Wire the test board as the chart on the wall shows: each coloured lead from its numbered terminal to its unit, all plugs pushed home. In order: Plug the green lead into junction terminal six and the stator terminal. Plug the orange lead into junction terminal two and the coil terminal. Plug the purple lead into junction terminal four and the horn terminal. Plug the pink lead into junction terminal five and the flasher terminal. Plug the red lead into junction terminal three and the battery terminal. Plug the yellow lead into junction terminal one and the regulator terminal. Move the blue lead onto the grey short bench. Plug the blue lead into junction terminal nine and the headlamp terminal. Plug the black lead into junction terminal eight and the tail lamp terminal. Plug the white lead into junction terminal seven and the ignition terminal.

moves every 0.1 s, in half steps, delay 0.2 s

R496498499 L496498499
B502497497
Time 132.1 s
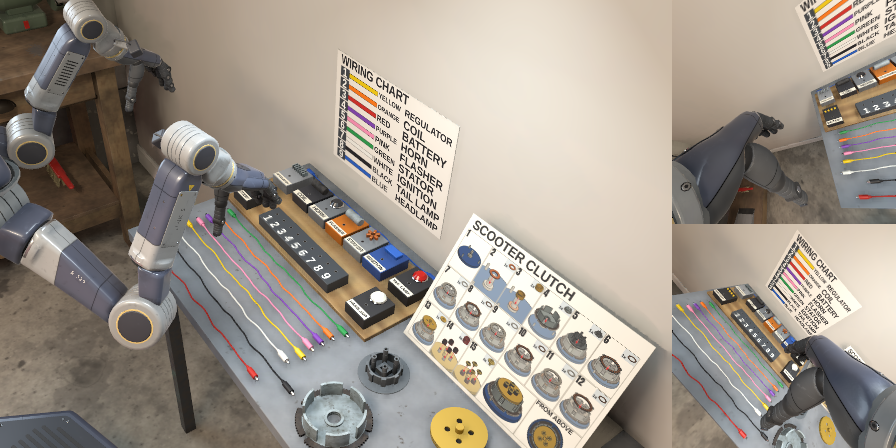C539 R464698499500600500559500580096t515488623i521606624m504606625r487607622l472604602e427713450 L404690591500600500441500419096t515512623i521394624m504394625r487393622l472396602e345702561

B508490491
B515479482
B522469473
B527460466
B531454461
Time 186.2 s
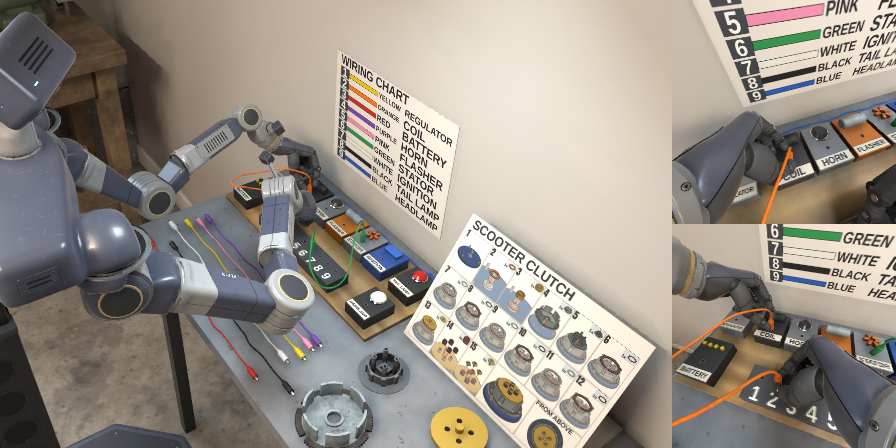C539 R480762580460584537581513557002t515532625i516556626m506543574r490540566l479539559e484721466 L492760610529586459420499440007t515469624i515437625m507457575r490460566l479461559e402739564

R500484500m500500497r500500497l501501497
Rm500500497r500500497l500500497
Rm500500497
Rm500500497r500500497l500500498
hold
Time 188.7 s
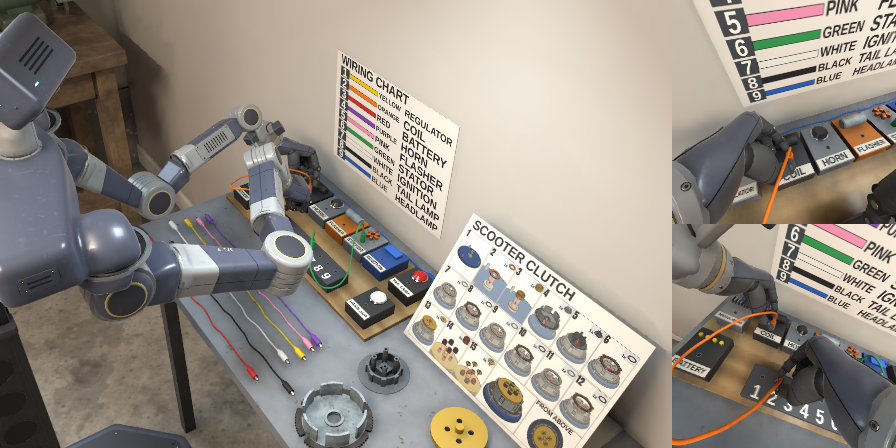C539 R478756581474595517583513555000t515536624i516556626m507543574r490540566l479539560e483709479 L492760610529586459420499440007t515469624i515437625m507457575r490459566l479461559e402739564

R500508494t501508497i502489496m500500499r500500499l500500499
R499510496m500500498r500500498l500500498
R499516497t501510497i502488497m500500497r500500497l501500497
R499520497t501511497i502489497m500500497r500500497
R498520495t501512497i502488496m500500497r500500497l501501497
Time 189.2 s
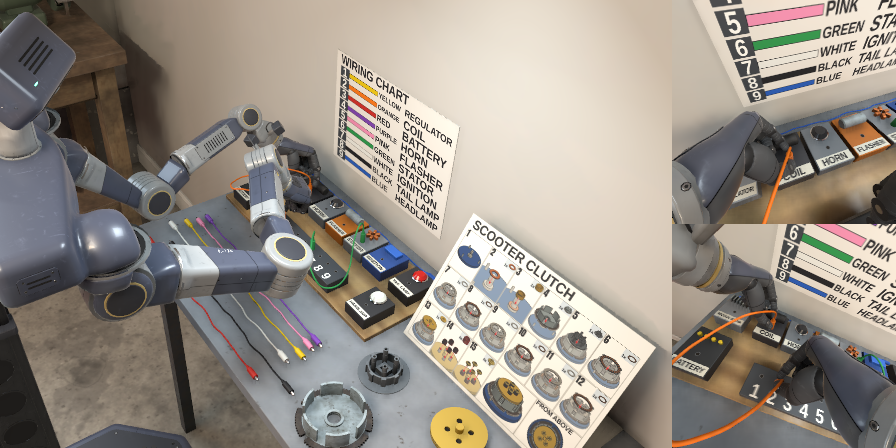C539 R478757580474595518583512555000t515536624i517553626m507543573r490540564l478539559e484710478 L492760610529586459420499440007t515469624i515437625m507457575r490459566l479461559e402739564

Rt501514496i501487495m500500497
R498508493t501516495i501487494m500500497r500501498
R496500492t501517494i501486494r500501498l500501498
R498500493t502517494i503485494m500501498
Rt502518494i503483493m500501498r499501498l500500498
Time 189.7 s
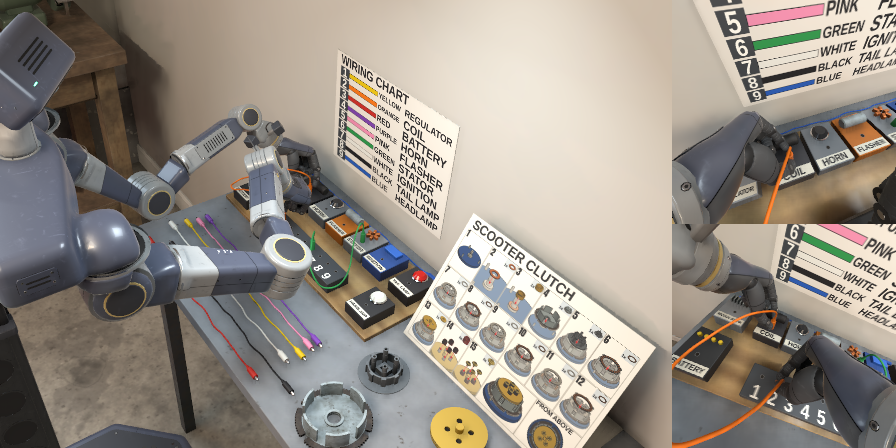C539 R478758581474595518583512555000t515536625i517551625m507543568r490541561l479540555e483711478 L492760610529586459420499440007t515469624i515437625m507457575r490459566l479461559e402739565

Rt503518493m500501498r499501498l500501498
Rt503519493i503482492m500501498
Rt503518493i502483492m500500498r500501498 L499498497
Rt504519493m500500498r500501498l500500499
Ri503482491
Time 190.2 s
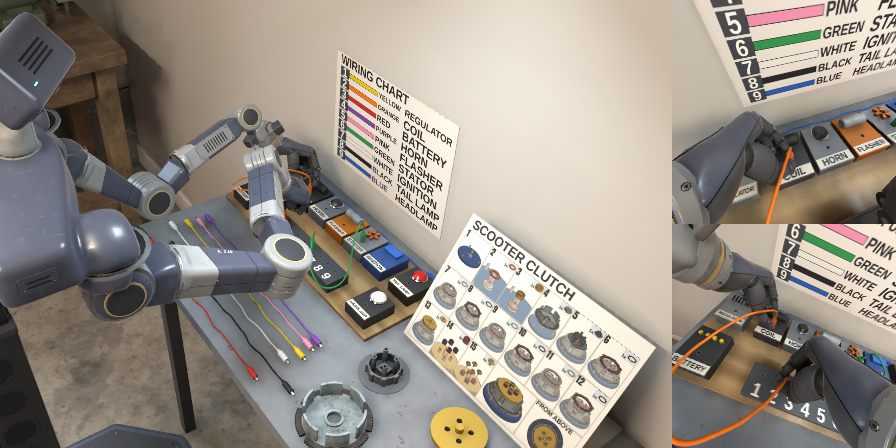C539 R478758580474595517583513555000t512541623i518547624m507545565r490542558l478541552e483710478 L492760610529586459420499440007t515469624i515438625m507457575r490459566l479461559e402739565

Rt506521492i503482491l500500499
hold
hold
R499498497500500500500
hold
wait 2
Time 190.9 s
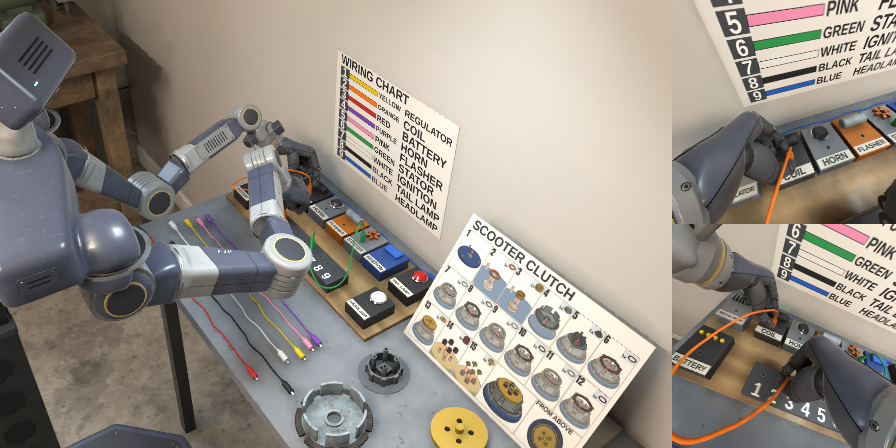C539 R477758580474595517583513555000t511541624i518547624m507545563r490543556l478542551e483710478 L492760610529586459420499440007t515469624i515438625m507457575r490459566l479461559e402739565

R499498497
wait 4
Rt506517494i503485493
Rt505506498i500497498m500499504r500500503l501498502
Rt505494500i499511501m500498508r500498508l500499504
Rt505490501i498519502m500500507r500499506l500498505
Ri498514501m500500506l500499504
Ri498512501m500500502r500500502l500500502
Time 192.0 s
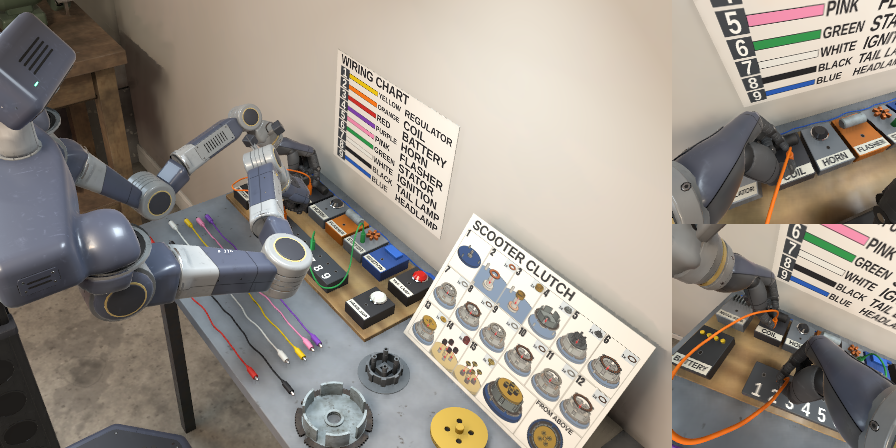C539 R477757580474595517583513555000t514537624i517553624m507543570r490541562l478540555e483710478 L492760610529586459420499440007t515469624i515438625m507457575r490459566l479461559e402739565

Ri499505500m500500502r500500502l501500502
Rt500499500i500501500m500500502r500500502
Rr500500502l501500502
Rr500499501l500500502
Rr500499501
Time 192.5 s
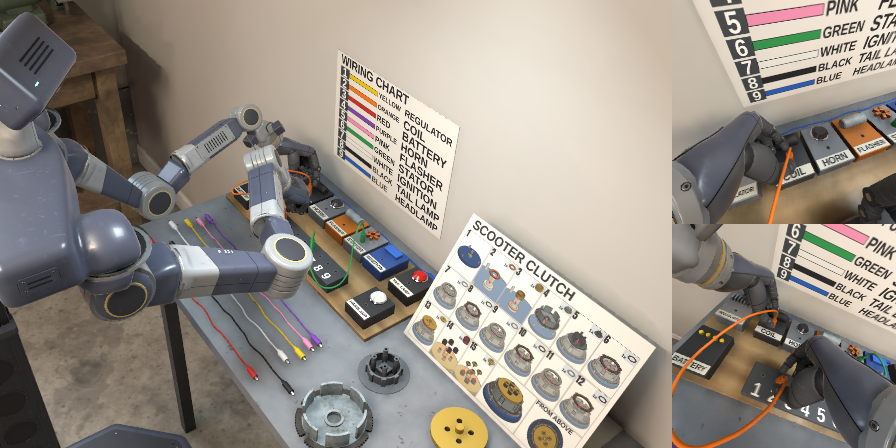C539 R478758580474595517583513555008t515531625i515564625m507543573r490541565l479539558e483710478 L492760610529586459420499440007t515469624i515438625m507457575r490459566l479461559e402739565

hold
hold
R506498496
R511498493
hold
R501500496
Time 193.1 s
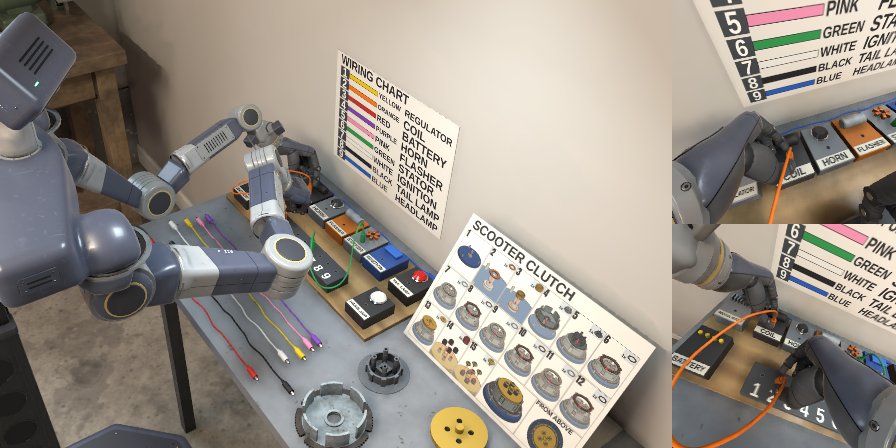C539 R478757580474595517583513555008t515531625i515564625m507543574r490540566l478539560e483710478 L492760610529586459420499440007t515469624i515438625m507457575r490459566l479461559e402739565

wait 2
Rt500505500i500496500
Ri500495500
R498498499t500505500i500495500
Rt500505500i501495500
Rt500505500i501495500
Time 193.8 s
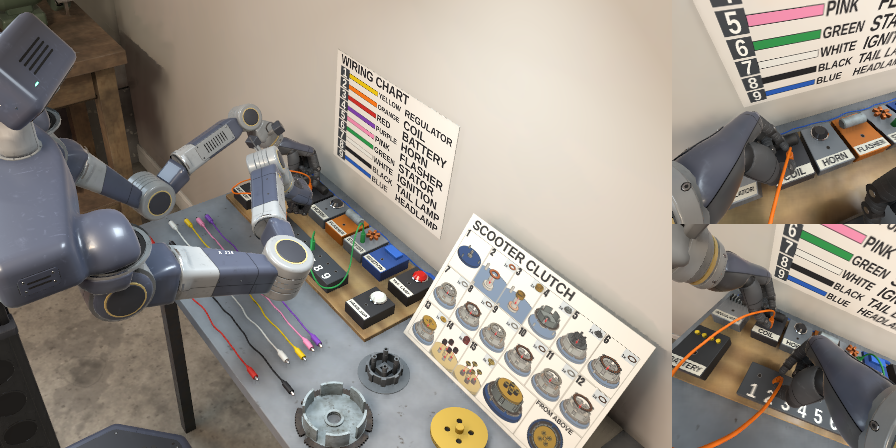C539 R479758580474595517583513555003t515534625i515561626m507543574r490540566l478539560e484711477 L492760610529586459420499440007t515469624i515438625m507457575r490459566l479461559e402739565

Rt500505500i501495500
Rt500507497i501493497m500500499r500500499
Rt501514494i502486494m500500497r500500497l501500497
Rt502523491i504477491
R498500499t502521493i504481493m500500497r500500497
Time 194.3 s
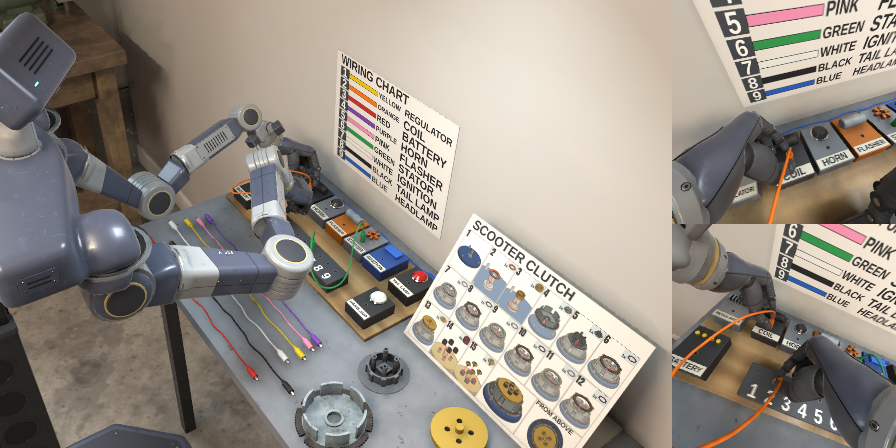C539 R479757580474595517583513555000t515537625i516557626m507543574r490540566l478539560e484711478 L492760610529586459420499440007t515469624i515438625m507457575r490459566l479461559e402739565

R498502499t502521492i504480492m500500497r500500497l501500498
R498506499t503522491i504480491m500500497l501500498
R499510497m500500497r500500497l500500498
R499512497m500500497r500500497l500500498
R499516496
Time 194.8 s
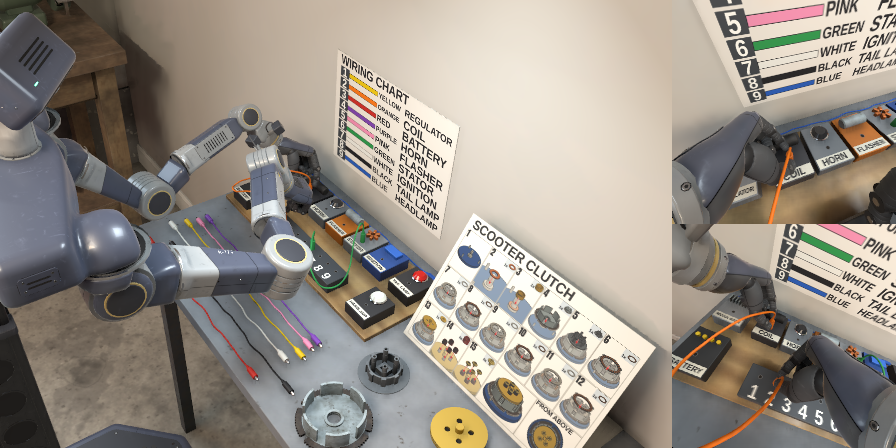C539 R479757580474595518583513555000t515539625i516554626m507544569r490540561l479539556e483711478 L492760610529586459420499440007t515469624i515438625m507457575r490459566l479461559e402739565

R498516495m500500497r500501497l500501498
R498516495
R497510497
R497504497m500501498r500501499l500501499
R497504497498500499500
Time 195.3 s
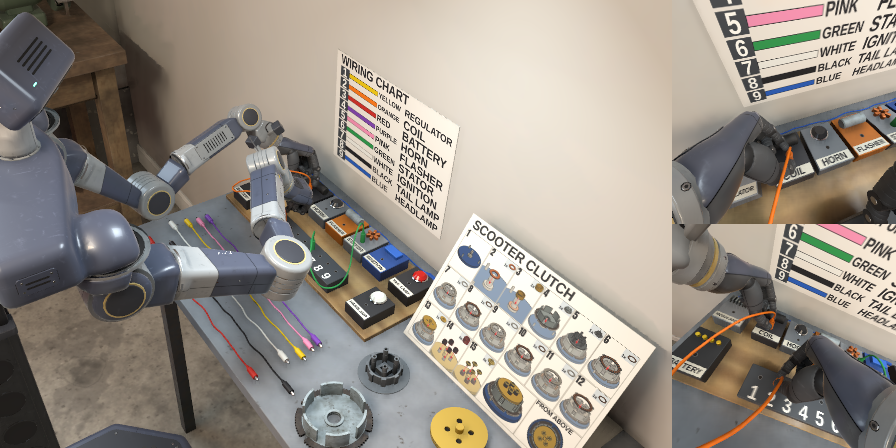C539 R479758580474595518583512555000t515538625i516554625m507544565r490541558l479540553e483711478 L492760610529586459420499440007t515469624i515438625m507457575r490459566l479461559e402739565

hold
Rr499501499l500501499
hold
hold
hold
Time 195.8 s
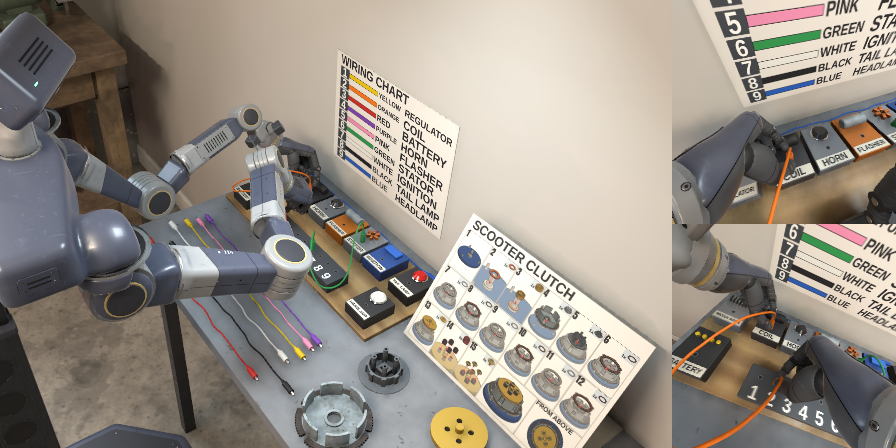C539 R479758580474595518583512555000t515538625i516554625m507545563r490542556l478542551e483711478 L492760610529586459420499440007t515469624i515438625m507457575r490459566l479461559e402739565

R499498497500500500500
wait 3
Rt502521492r500501500 L496488501
Rt501514495i502488495m500500502r500500502l501499502 L492476506
R500492494t500501499i500501499m500500504r500499504l501499503 L487454513
R503480491t500493500i499508500m499499506r500498508l501498507 L478434514
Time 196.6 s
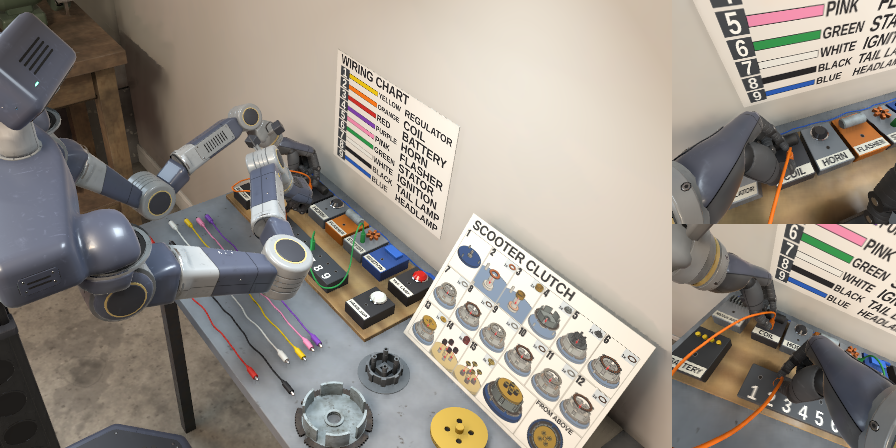C539 R479757580474595518583512555000t515538625i516554625m507545563r490543556l478542551e483711478 L492759610529586459420499440007t515469624i515438625m507457575r490459566l479461559e403738565

R508456488t500492500i499509500r500499505l501498506 L465416505
R511436480t500492500 L453412490502500501500
R512428464t500496500i499504501m500500502r500500502l500499502e520470477 L448426480512500502500
R512428447498500499500t500499500i500501500m500500502r500500502e525470464 L447448476521500505500
R510442434494500492500t500501500m500500502r500500502l500500501e524472460 L448468472530500504500
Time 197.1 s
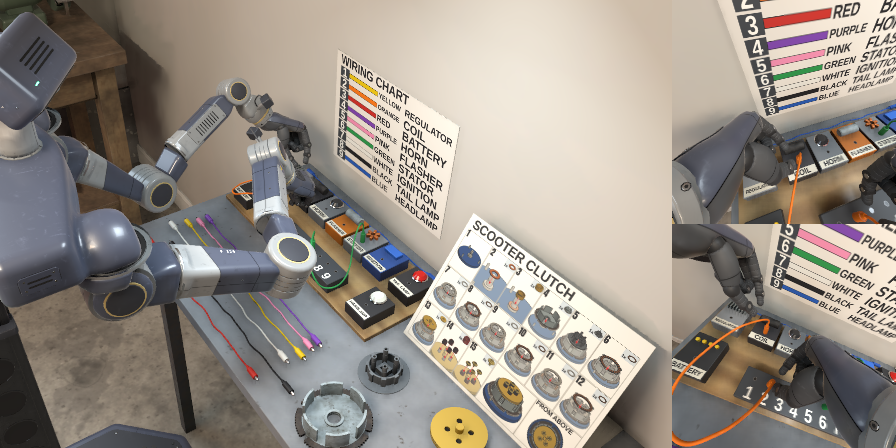C539 R481749578475595518583512555007t515531625i515562625m506544569r490541563l479539558e485708476 L485741612530587460420500440007t515469624i515437625m507457575r490459566l479461559e403736568

R505458428491500482500i500499500m500500502r500500502e521472463 L449480470535498501500
R501470429490500473500m500500502 L448488467536498500500
R496480431492500468500m500500502 L448492467537496498500
R496486431493500466500m500500502 L446494467537494498500
R501490429493502466500 L441496463537494498500
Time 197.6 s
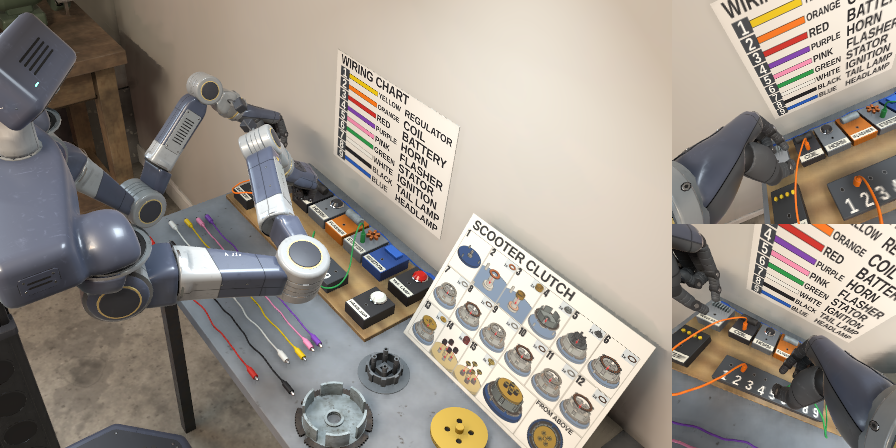C539 R484735561487598513584504554008t515531625i515563626m506544572r490541566l479539559e492700465 L471733606529595487421516440007t515469624i515437625m507457575r490459566l479461559e395745563

R501492429495504466500e511474468 L438502460536492500500
R501496429495504466500 L436506459536490500500
R499500423493506466500 L434510458535490503500
R499506417492508468500 L433512460533488507500
R501510411489508469500e505486474 L434518463532486513500
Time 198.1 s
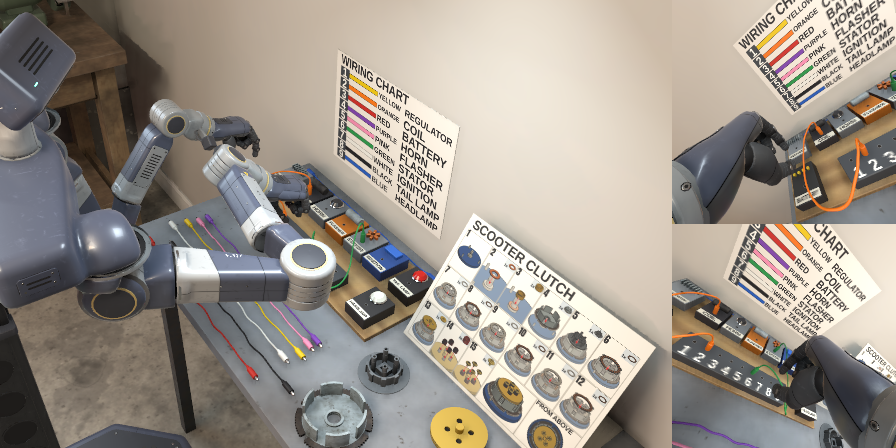C539 R485733539522597507582477552007t515531624i515563626m506544574r490541566l479539559e495694455 L452733596530592526427540445007t515469624i515437625m507457575r490459566l479461559e376759545

R502516408486510472500e503484480 L439526462528486516500
R504522408481512475500e503492484 L448532467526486522500
R506528413478512478500e501494492 L456534474523486527500
R509532425474512485500 L464534481517486531500
R510534434470510490500e499490502 L473538487514488532500
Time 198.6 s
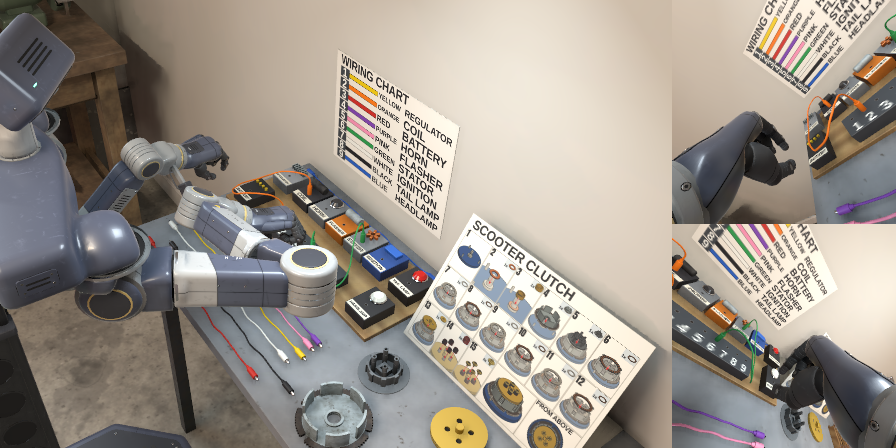C539 R487736517546589495578462549007t515531624i515563626m506544574r490541566l479539559e496692450 L437738588515585551428544447007t515469624i515437625m507457575r490459566l479461559e361762531

R508538446468510493500e501474517 L482540492512490534500
R506540458469510498500e499476529 L487544494511490535500
R506544470468508502500e495480534 L492546497511492537500
R510546478467506504500e494480536 L498550499509494537500
R514544484467504504500e493492533 L505554504511496535500
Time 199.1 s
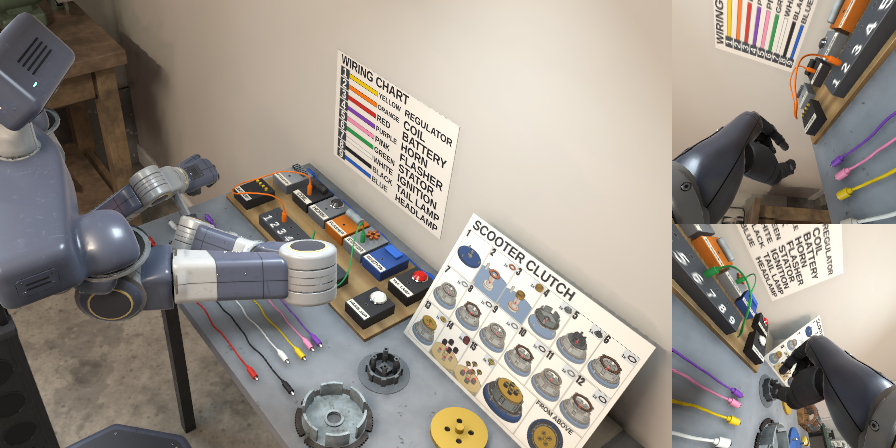C539 R490745499552579468580468551007t515531624i515563626m506544574r490541566l479539559e496687452 L429749585483576563422529444007t515469624i515437625m507457575r490459566l479461559e356762528

R515546488467504504500e495512528 L508554507512498534500
R517550493465502503500 L512554508513498530500
R522552499468500502500 L514550509513500523500
R521550505473500499500 L515540511509500511500
R521544507476500496500 L513530511503500503500
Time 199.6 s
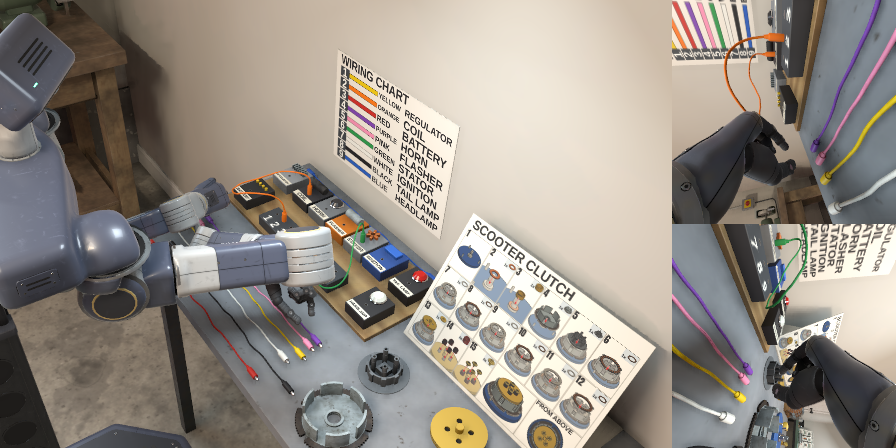C539 R494760494548564440582490556007t515531624i515563626m506544574r490541566l479539559e494689462 L430764587457557570418507443007t515469624i515437625m507457575r490459566l479461559e359763530

R518538510 L506516506
R513532511496498499500e492516518
R507518504 L498500499
R502504501
hold
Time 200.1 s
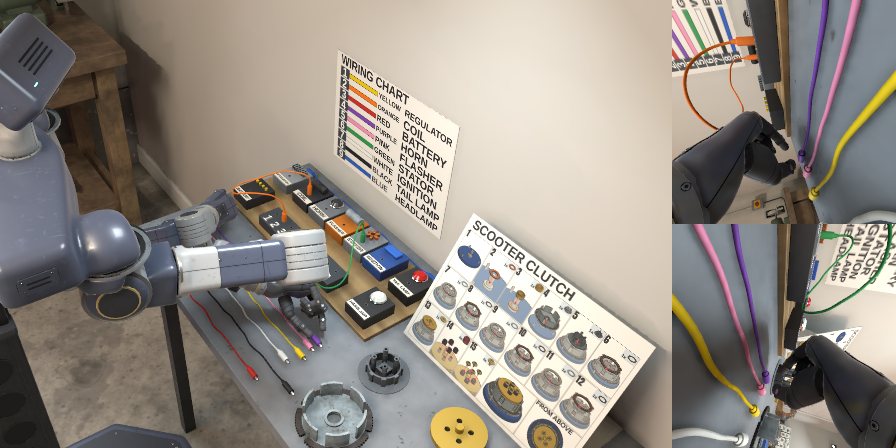C539 R500770496549554432582496557007t515531624i515563626m506544574r490541566l479539559e492694468 L433769589455554571418506443007t515469624i515437625m507457575r490459566l479461559e360762531

hold
hold
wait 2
R497500501
hold
hold
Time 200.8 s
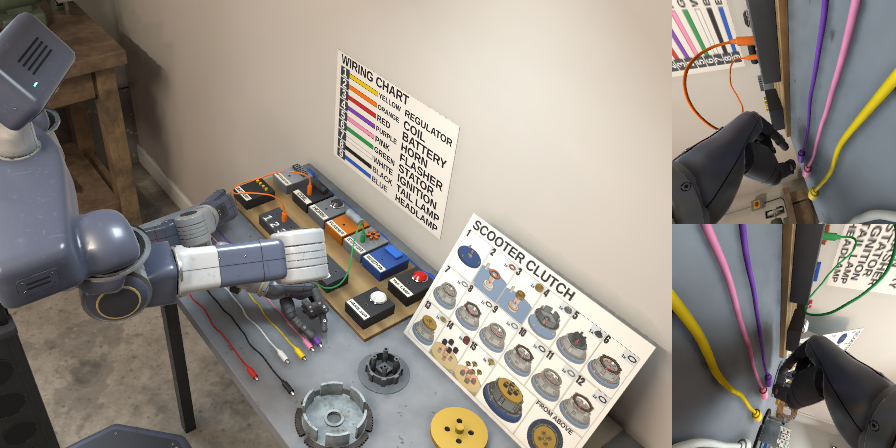C539 R500770496550554432582496557007t515531624i515563626m506544574r490541566l479539559e492694468 L433769589455554571418506443007t515469624i515437625m507457575r490459566l479461559e360762531

hold
R494504500503502499500 L498508499
R491510501 L496518499497500501500
R494512500500502500500 L496518499
R496512499 L499514497
R497510501 L499510497
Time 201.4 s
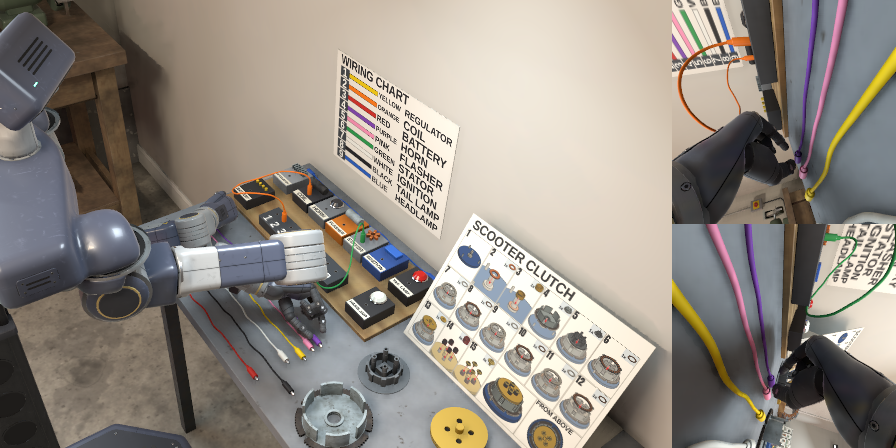C539 R499772496549555432582495556007t515531624i515563626m506544574r490541566l479539559e491696469 L433772589455554571418505443007t515469624i515437625m507457575r490459566l479461559e359762531

R499510502t502499500 L499508497
R499512502t504498501 L498508499
R497512501t502499500 L498510499
R497508501
R498508499
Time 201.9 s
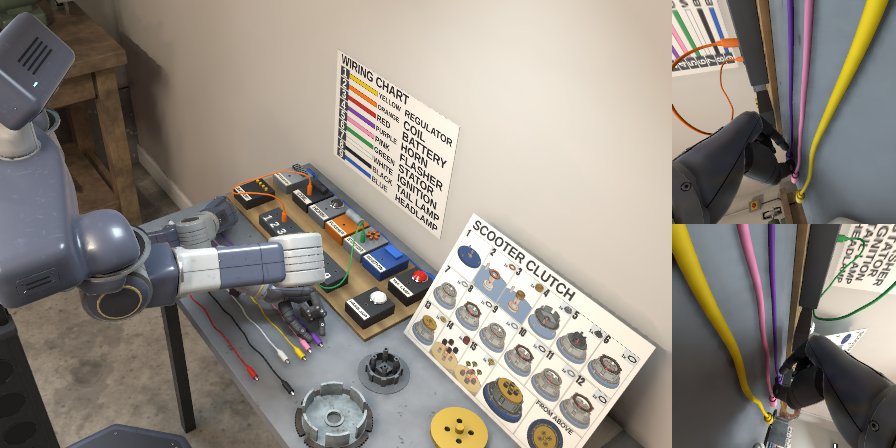C539 R499775497549554432583496556007t514531624i515563626m506544574r490541566l479539559e490698470 L433775589455554571418505443007t514469624i515437625m507457575r490459566l479461559e359762530

Rt503499500 Lt503501500
Rt504499500
Rt503503501i501494500 Lt503497500i500503500
Li500504500
Rt502504501i501493500 Lt502496500
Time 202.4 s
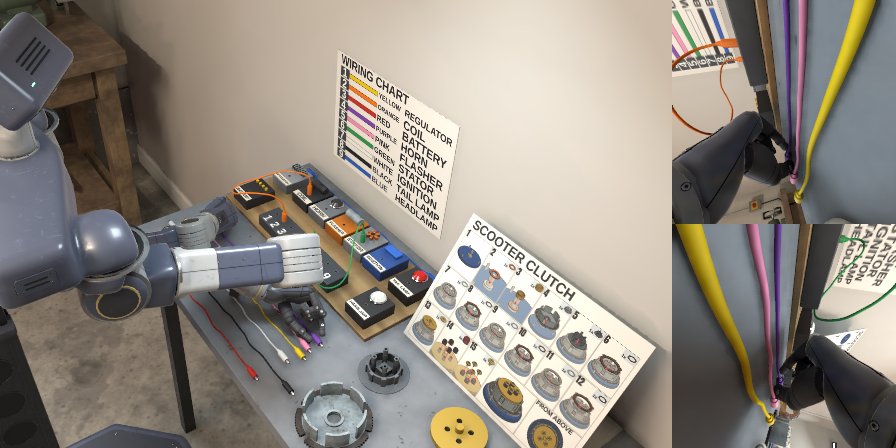C539 R499775497549554432583495556007t513531624i515563626m506544574r490541566l479539559e490699470 L432775589455554571418505444006t513469624i515437625m507457575r490459566l479461559e359762530

Rt502507500i501491499 Lt502496500i501506500
Rt502508500i501490499 Lt502496500i501506500
Rt502508499i501490498 L497506501t502496500i501507499
R497508497t502505499 Lt501496500i501509499
Rt503509497i502486496m500500499r500500498l500500499 Lt502499500i501506499
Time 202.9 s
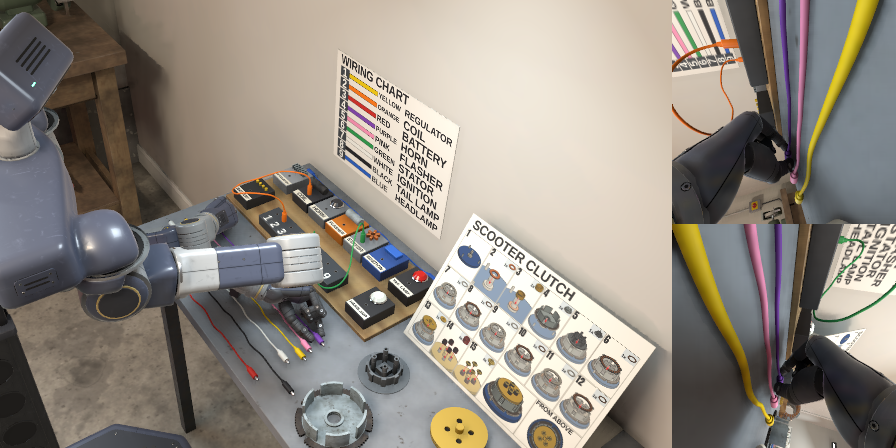C539 R499775497550554432583494556001t513535625i515560627m506544574r490541566l479539559e490699470 L433775589455554571418506444002t513465624i515440626m507457575r490459566l479461559e359762530

Rt503514495i503481493m500500497r500500497l501500497 Lt502493498i502511497m500500498r500500499l500500499
Rt504516494i504479492 Lt503488496i503515494m500500497r500500497l500500497
Ri504478492m500500497r500500497 Lt503485495i503518493
Rt503515495m500500497r500500497l501500498 Lt502485495i503519493m500500497r500500497
R495504496t502513496i503479493m500500497l501500498 L496504499t502487496i503517494m500500497r500500497l501499498
